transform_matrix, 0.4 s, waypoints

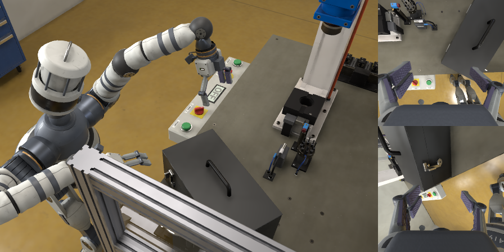R 334 1 192, 25 67 -70, -46 -55 -70, 89. L 467 299 351, 29 -1 -96, -4 -100 0, 120. Camera 826 -498 1138, -34 58 -74, 86 50 0
right matrix: 0.851 -0.462 0.251 0.334 -0.496 -0.548 0.673 0.001 -0.173 -0.697 -0.696 0.192; gripper: 0.089
left matrix: 0.957 -0.036 0.289 0.467 -0.035 -0.999 -0.009 0.299 0.289 -0.002 -0.957 0.351; gripper: 0.120

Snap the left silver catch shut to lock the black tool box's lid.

right matrix: 0.851 -0.462 0.251 0.334 -0.496 -0.548 0.673 0.001 -0.173 -0.697 -0.696 0.193; gripper: 0.120
left matrix: 0.957 -0.035 0.287 0.467 -0.034 -0.999 -0.008 0.299 0.287 -0.002 -0.958 0.350
